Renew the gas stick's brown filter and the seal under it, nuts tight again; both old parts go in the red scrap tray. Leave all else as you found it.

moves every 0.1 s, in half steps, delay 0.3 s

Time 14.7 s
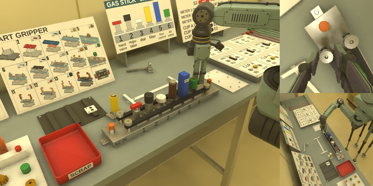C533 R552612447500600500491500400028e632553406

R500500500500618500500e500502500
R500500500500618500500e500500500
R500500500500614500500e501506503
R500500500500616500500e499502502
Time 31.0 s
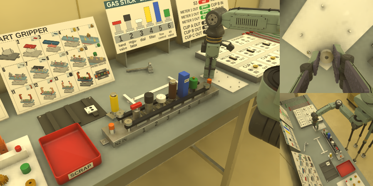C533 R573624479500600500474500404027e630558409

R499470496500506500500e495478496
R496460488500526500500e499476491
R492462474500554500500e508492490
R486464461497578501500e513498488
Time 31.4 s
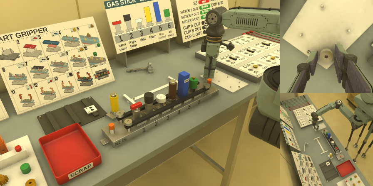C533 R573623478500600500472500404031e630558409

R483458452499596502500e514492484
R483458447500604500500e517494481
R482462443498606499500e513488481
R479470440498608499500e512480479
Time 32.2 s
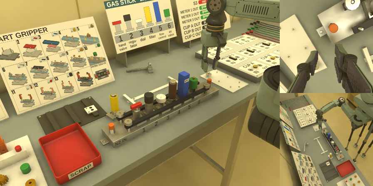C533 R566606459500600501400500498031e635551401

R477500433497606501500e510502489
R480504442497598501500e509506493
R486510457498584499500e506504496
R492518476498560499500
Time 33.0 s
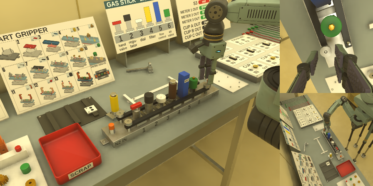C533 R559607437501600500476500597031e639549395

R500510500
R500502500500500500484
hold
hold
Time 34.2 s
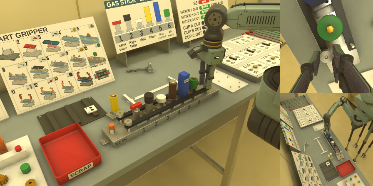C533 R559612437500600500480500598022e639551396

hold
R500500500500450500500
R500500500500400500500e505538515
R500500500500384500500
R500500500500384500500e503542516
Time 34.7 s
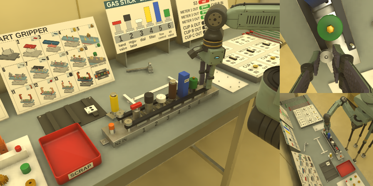C533 R559612437500600500480500598022e639551396

R500500500500382500500
R500500500500384500500e502540513
R500500500500384500500e500534511
R499500502500382500500e499508504
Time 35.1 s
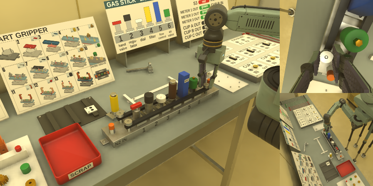C533 R559612436500600500414500552022e641560399

R499500502500382500500e499504502
R499500502500382500500e500498500
R499500502500380500500e500498500
R497500501500384500500e499502502
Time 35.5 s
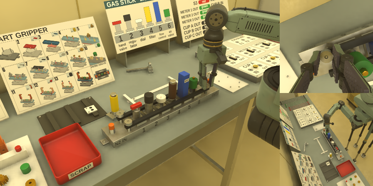C533 R559612436500600500406500467022e641566401

R497500501500384500500e497498501
R498500499500384500500e499504502
R498500499500382500500e501490496
R498500499500382500500e500498500
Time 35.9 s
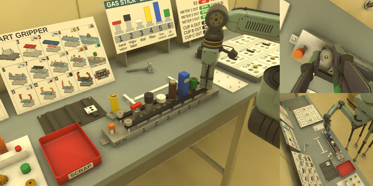C533 R559612437500600500468500405022e641566401

R498500499500384500500e498494499
R498500499500380500500e500500500
R498500499500382500500e498514506
R498500499500384500500e500498500
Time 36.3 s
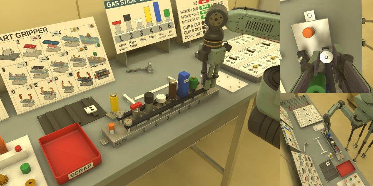C533 R559612437500600500552500415022e641566401

R498500499500384500500e497498501
R498500499500380500500e501490496
R498500499500384500500e500498500
R499500497500398500510
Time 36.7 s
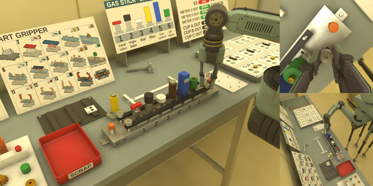C533 R559612437500600500599500487022e641566401

R501500498500482500506e497502501
R500500500500570500500
R500500500500610500500e500462487
R500500500500618500500e499454485
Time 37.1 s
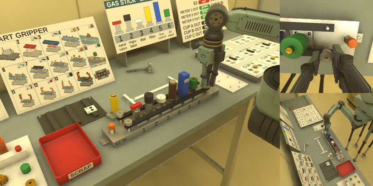C533 R559612437500600500575500566022e641568402

R500500500500618500500e500454483
R500500500500620500500e497456484
R501500498500618500500
R500500500500616500500e500488494
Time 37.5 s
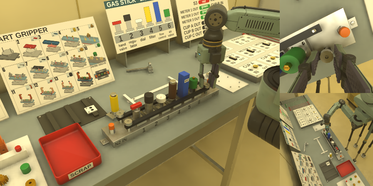C533 R559612437500600500600500505028e640560400

R500500500499618502500
R500500500500616500500e502502501
R502498501500618500500
R500500500500618500500e502504501
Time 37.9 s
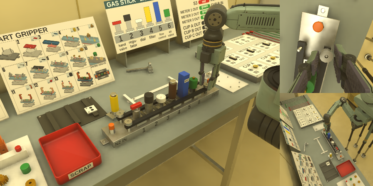C533 R559612436500600500565500424028e640553397

R500500500500616500500
R500500500500618500500e499504502
R500500500500616500500e501510504
R500500500500620500500e501506503
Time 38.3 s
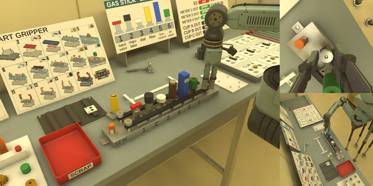C533 R559612437500600500483500401028e640553397

R500500500500616500500e500500500
R500500500500618500500e500500500
R500500500500616500500e500500500
R500500500500616500500e500498500
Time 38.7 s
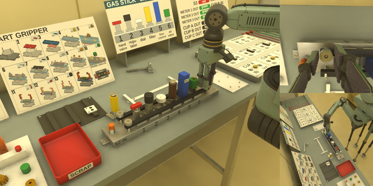C533 R559612437500600500413500452028e640553397

R500500500500618500500e500498500
R500500500500602500487e501506503
R500500500500520500500
R500500500500428500500
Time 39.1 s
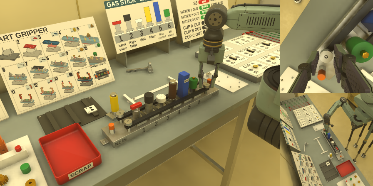C533 R559612437500600500408500538028e640553397

R500500500500388500500e504542514
R499500502500382500500
R499500502500382500500e499540515
R499500502499384502490e499530510
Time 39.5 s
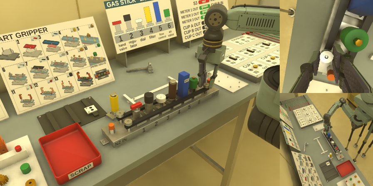C533 R559612436500600500415500553023e640558399

R497502501499382502500e499504502
R498502499500380500500
R498502499500384500500e500502500
R498502499500382500500e501496498
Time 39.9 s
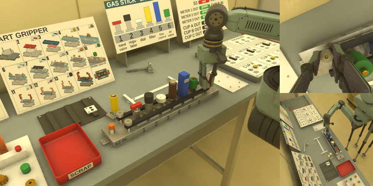C533 R559612436500600500405500468022e641566401

R498502499500382500500e500500500
R498502499500382500500e500498500
R498502499500384500500e499504502
R498502499500384500500e501496498
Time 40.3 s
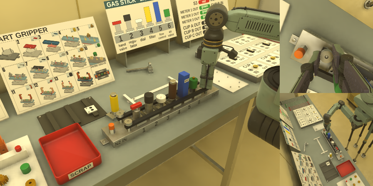C533 R559612437500600500467500406022e641566401

R498502499500382500500e500502500
R498502499500380500500e499490497
R498502499500382500500e500500500
R499502497500382500500e499510504
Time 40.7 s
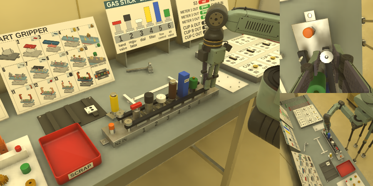C533 R559612437500600500552500415022e641566401

R499502497500380500500e500500500
R501502498500382500500e499508502
R500502500500384500500e497528509
R500502500500392500500
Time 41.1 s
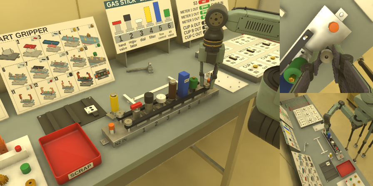C533 R559612437500600500599500487022e641566401

R500502500500434500500
R500502500500474500500
hold
hold
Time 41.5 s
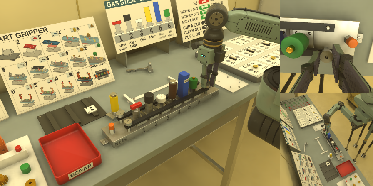C533 R559612437500600500574500567022e640571403

R500502500500552500510e500476494
R500502500500600500506
R500502500500618500500e503460486
R501500498500620500500
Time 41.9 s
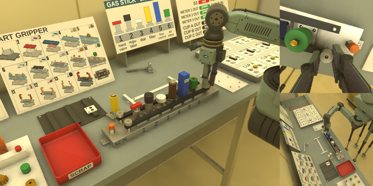C533 R559612437500600500565500576022e640572403

R500498500500620500500e501456485
R500500500500618500500e499454485
R500500500500616500500e498452482
R500500500500616500500
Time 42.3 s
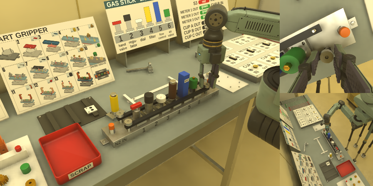C533 R559612436500600500600500504028e641564401

R502498501500618500500e498482493
R502500501500616500500
R500500500499616502500e501500498
R498500499500616500500
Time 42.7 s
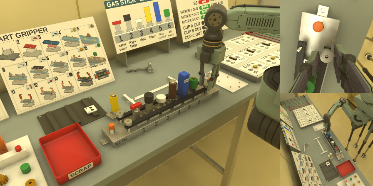C533 R559612436500600500565500424028e640554397

R500500500500614500500e499504502
R500500500500618500500
R500500500500618500500e502504501
R500500500500618500500
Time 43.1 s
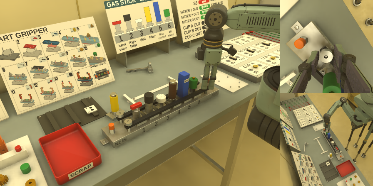C533 R559612437500600500482500402028e640553397

R500500500500618500500e502504501
R500500500500620500500e500500500
R500500500500618500500e499504502
R500500500500616500500e500498500
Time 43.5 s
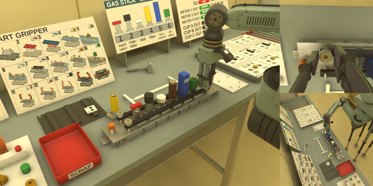C533 R559612437500600500413500451028e640553396

R500500500500618500500e501508503
R500500500500602500487
R500500500500518500500
R500500500500430500500
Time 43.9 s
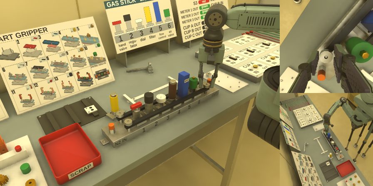C533 R559612437500600500408500538028e640553397

R499500502500388500500
R499500502500380500500e502546518
R499500502500380500500
R497502501500380500490e499540515
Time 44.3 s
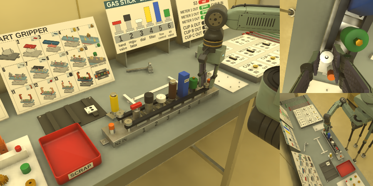C533 R559612436500600500415500553023e640556398

R497502501499380502500e499512504
R497502501499382502500e500502500
R498502499500380500500e499504502
R498502499500378500500e500498500
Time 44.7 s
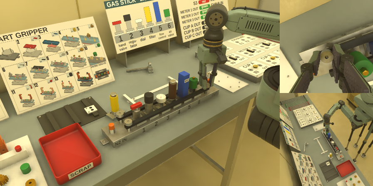C533 R559612436500600500406500467022e641566401

R498502499500380500500e499504502
R498502499500380500500e501496498
R498502499500382500500e499504502
R498502499500380500500e500500500
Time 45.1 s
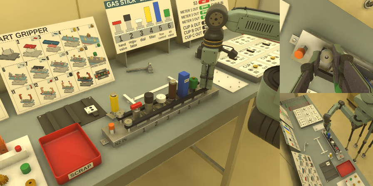C533 R559612437500600500466500406022e641566401

R499502497500384500500e500502500
R499502497500382500500e499506502
R499502497498380499500e500496500
R499502497498382499500e499502502
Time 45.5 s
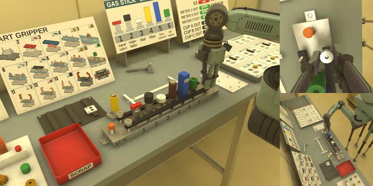C533 R559612437500600500552500415022e641566401

R501502498500384500500e499494497
R501502498500380500500e500502500
R501502498500380500500
R500502500500398500510e496532511
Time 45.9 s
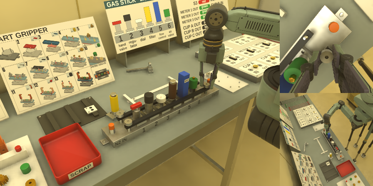C533 R559612437500600500599500487022e641566401

R500502500500482500506
R500502500500570500500e501474492
R501500498500610500500
R501500498500618500500e501458485
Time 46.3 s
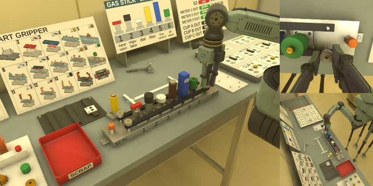C533 R559612437500600500575500566023e640570403

R500500500500616500500
R500498500500616500500e499456485
R499498502500616500500e498452482
R500500500500618500500
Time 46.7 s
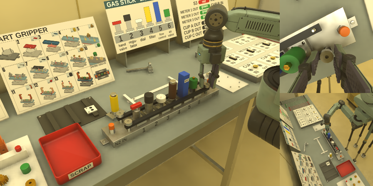C533 R559612436500600500600500503028e641563400

R500500500500620500500e500486494
R500500500500618500500
R500500500500616500500e503502499
R500500500500616500500
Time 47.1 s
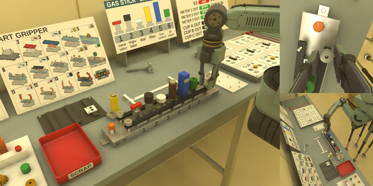C533 R559612437500600500566500425028e640554397

R500500500500616500500e502504501
R502500501500616500500e502506501
R500500500500620500500e501508503
R500500500500618500500e500500500
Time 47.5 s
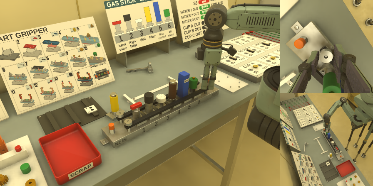C533 R559612436500600500482500402028e640552397

R500500500500616500500e500500500
R500500500500618500500e498496499
R500500500500616500500e500500500
R500500500500618500500e500498500
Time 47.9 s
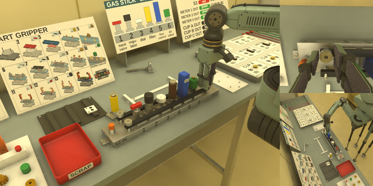C533 R559612437500600500412500452028e640553397

R500500500500616500500e500500500
R500500500500608500500
R500500500500566500500
R500500500500524500500
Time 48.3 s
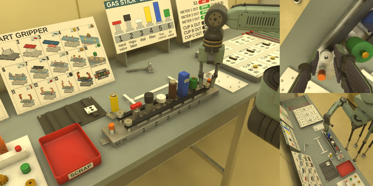C533 R559612437500600500408500539028e640553397

hold
hold
R500500500500450500487
R500500500500400500500
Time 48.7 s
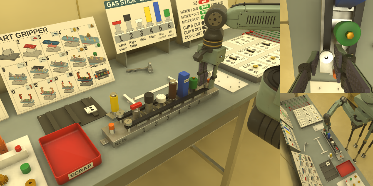C533 R559612437500600500440500580028e639551396

R500500500500382500500e505546517
R499500502500382500500
R497500501500382500500e503544516
R497500501500382500500e499536515
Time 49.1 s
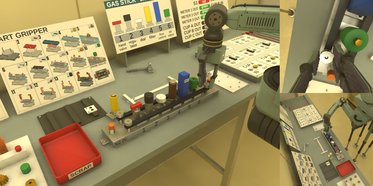C533 R559612436500600500415500553023e640556398

R497500501500382500490e502520507
R498500499499382502500e500502500
R498500499499380502500
R498500499500382500500e499504502
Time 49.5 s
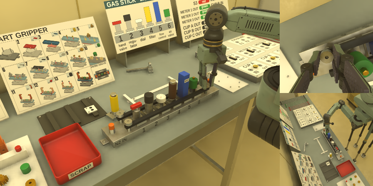C533 R559612437500600500406500467022e641565401

R498500499500384500500e501494498
R498502499499382502500e501494496
R498502499500382500500e500500500
R499502497500380500500e499504502
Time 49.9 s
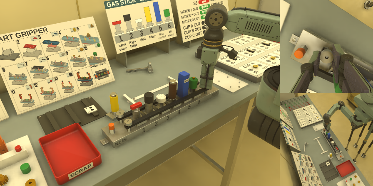C533 R559612437500600500466500406022e640566402

R499502497500380500500e501496498
R499502497500384500500e500502500
R501502498498382499500e501494498
R501502498498382499500e499504502
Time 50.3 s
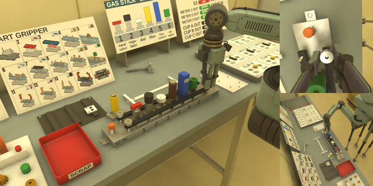C533 R559612437500600500553500415022e641566401

R501502498500382500500e499506502
R501502498500380500500e501498498
R500502500500382500500e499510504
R500502500500400500510
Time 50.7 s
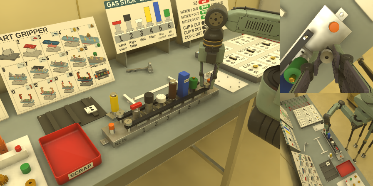C533 R559612437500600500599500487022e641566401

R500502500500482500506e499506502
R500502500500572500500
R501498498500610500500e500460487
R500498500500616500500
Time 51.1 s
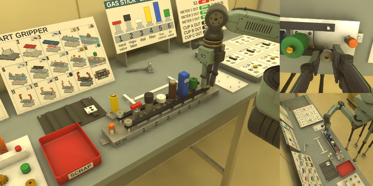C533 R559612437500600500575500567024e640569402

R500500500500618500500e499456485
R500500500500616500500e498452482
R502500501500618500500
R500500500500618500500
